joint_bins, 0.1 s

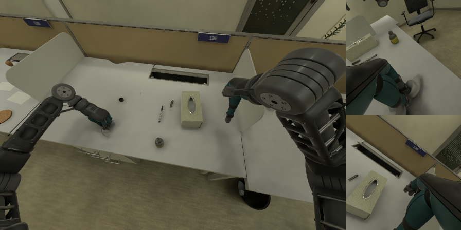R joints 71 33 -43 119 52 -115 58, 495 -129 1001, 0 0 -100, 100 0 0, 96, tips 15 -12 123, 21 106 124, 4 106 125, -13 107 122. L joints 22 65 -16 91 106 -97 -74, 430 413 767, -14 -1 -99, 0 100 -1, 0, tips 15 -37 125, 21 -51 126, 4 -48 125, -12 -47 122. Torso joints 170. Base. Head 10 58. Camera 227 12 1320, 52 9 -85, 18 -98 0

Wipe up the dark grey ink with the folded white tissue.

128 128 128 128 128 128 128 255 128 128 128 128 128 128 128 128 128 128 128 128 129 127 128 129 128 128 129 0 128 128 128 128 128 128 128 128 128 128 128 128 128 128 128 128 128 128
